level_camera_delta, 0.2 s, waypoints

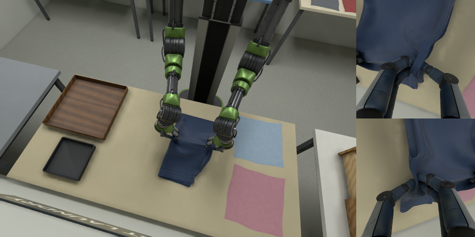R -1 912 371, 33 94 -7, 94 -34 -6, 2, tips 0 -8 144, 12 10 146, -12 12 147. L 199 909 318, -32 94 10, 85 34 -39, 0, tips 0 13 143, 12 -2 144, -12 -1 146. Base. Camera 1016, 3 88 47, 100 -3 0

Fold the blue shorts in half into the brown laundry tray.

R499498500500500500498t500525485i500480491m500477489 L501498500500500500500t500478488i500516491m500520488 B500500500
